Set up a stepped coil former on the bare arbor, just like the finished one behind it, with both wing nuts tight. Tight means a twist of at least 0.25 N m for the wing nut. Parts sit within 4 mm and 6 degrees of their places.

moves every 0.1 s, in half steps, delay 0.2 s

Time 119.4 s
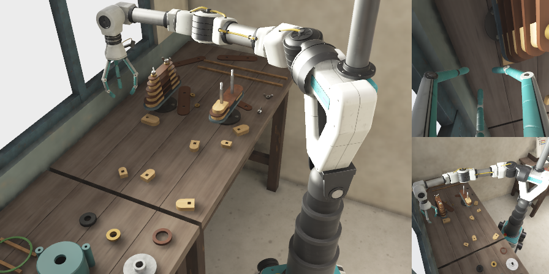C540 R420741609502600492529491405066t500461700i534520699m466520699e505664586

R505516497
hold
hold
hold
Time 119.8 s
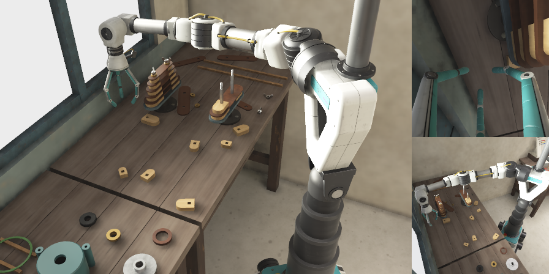C540 R419750610502600492529492405066t500461700i534520699m466520699e504668585

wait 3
R508498503
R512496512504500500500
R523496529507502501500
R529498541511502499500
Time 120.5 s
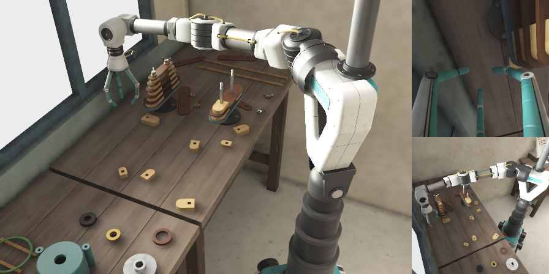C540 R419750610502600492529492404066t500461700i534520699m466520699e504668585

R528500538509502500500
R519500524506502499500
R512500510
hold
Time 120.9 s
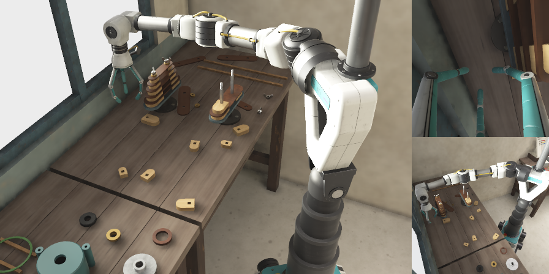C540 R423750617502600498528497404066t500461700i534520699m466520699e508668588

hold
R505498497501500502500
hold
hold
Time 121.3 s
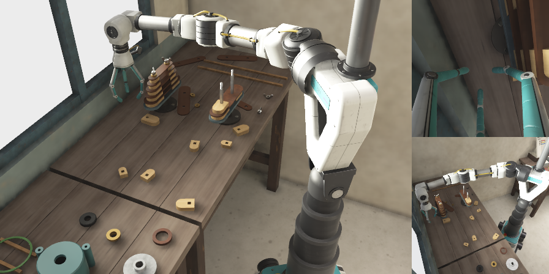C540 R424750619502600499527498404066t500461700i534520699m466520699e508668589

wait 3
R504500496
R506500495
hold
hold
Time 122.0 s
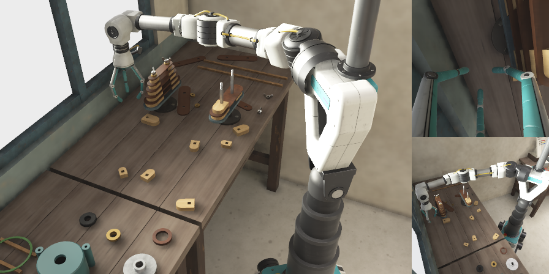C540 R424750619502600499527499404066t500461700i534520699m466520699e509668590

hold
R503498492t500503500i498499500m502499500
R502496486502498499500t500505500i496498500m504498500
R503494470503496496500t500505500m504498500
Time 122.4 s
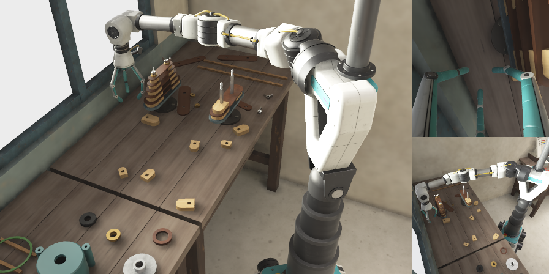C540 R424750618502600499527499404066t500461700i534520699m466520699e510668590

R502494454508492494500t500506500i496497500m504498500
R502498437512486488500t500506500i496497500m504497500
R504504427516480483500t500506500i496497500m504497500
R509510424518474478500t500506500i496498500m504497500
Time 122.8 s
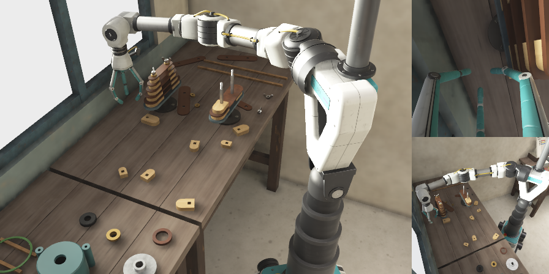C540 R424749613504600502530501405054t500468700i530517699m471517700e510668590

R515518430521470474500t500506500i496498500m505498500
R519524439523468469500t500506500i496498500m505498500
R521528447523466466500t500506500i496498500m505498500
R522532463522464463500t500506500i496498500m504497500
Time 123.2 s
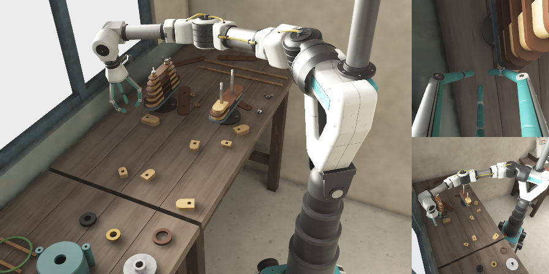C540 R426751602516597515546506411040t500476700i524514699m476514700e506668586

R524534477520464459500t500506500i496498500m504497500
R525534492518468460500t500506500i496498500m504497500
R524530499516472465500t500506500i496498500m504498500
R520520504511482477500t500506500i496498500m504498500
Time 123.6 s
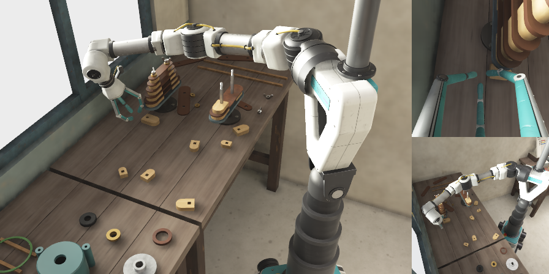C540 R430756597533588533565504424026t500485700i519511699m482510699e497671576

R515510504506490486500t500506500i496498500m504498500
R511506504504496494500t500506500i497498500m504498500
R511508504t500506500i497497500m504498500
R512510501i497497501m504498500
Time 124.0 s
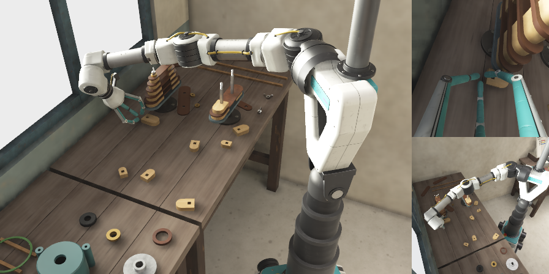C540 R433759599541580543573499432013t500493700i514509699m487507699e492673566

R515508499i498498501m504498500
R523504488i498498501m504497500
R533500477i497497500m504497500
R543500470i496498500m505497499
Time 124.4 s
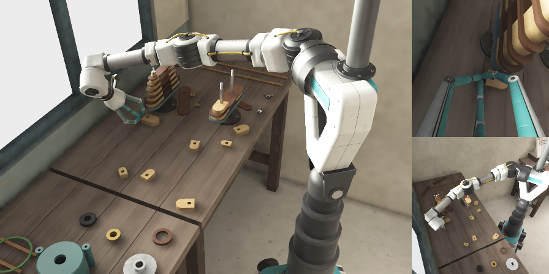C540 R435760599541580544574499433002t500497700i508505699m491505700e492674566

R548500465i496498500m506497499
R548500463t500504499i497499499m504498499
R547502464t500507497i492496497m508496497
R545500464i492495496m509495496
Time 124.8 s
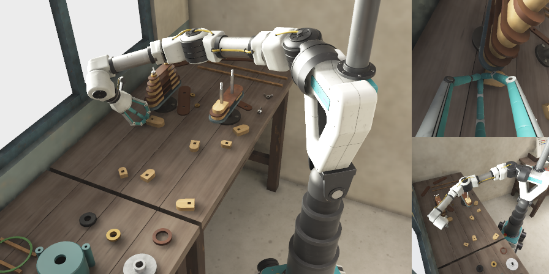C540 R441760594541580544574499433000t500496700i506504700m494503700e497674574

R539500467t500507497
R528498475
R519500484
hold
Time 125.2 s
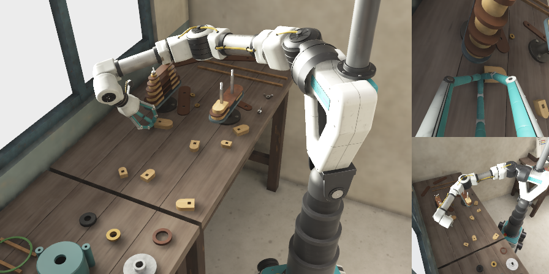C540 R449760588541580544574500433000t500497700i505504700m494504700e502674580

hold
hold
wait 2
R502500499
R500500500
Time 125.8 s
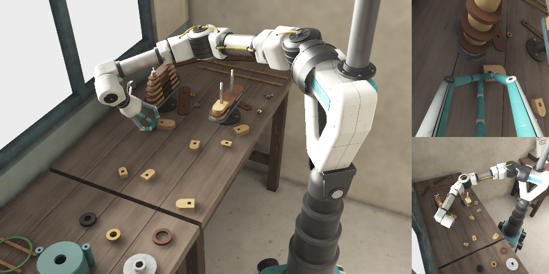C540 R450760587541580544574499432000t500497700i505504700m494504700e503674581

hold
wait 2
R497492504
R493480508
R493460508
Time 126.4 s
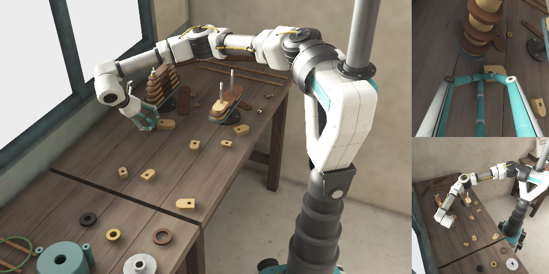C540 R450760587541580544574499432000t500497700i505504700m494504700e503674581

R497440504
R502422499
R504412498501502502500
R505400497502508508500e509444522
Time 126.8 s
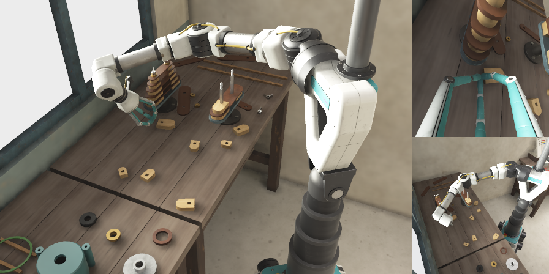C540 R448754588541580544574499432000t500497700i505504700m494504700e502672582

R508394498503518514500e513426527
R514392502503532525500e530420539
R521400503503544532500t500506498i493496497m507495497e545438545
R526424503501554538500t500496499i502500499m499500499
